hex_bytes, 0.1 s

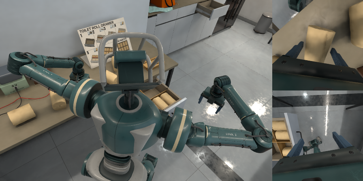R 478 785 647, 5 100 6, 76 0 -65, 98. L -298 865 819, 0 100 0, -99 0 14, 93. Base. Camera 1727, 5 72 69, 100 -7 0

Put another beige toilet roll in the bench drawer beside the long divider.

8008008008008008001C57FE802818800800800284800800800
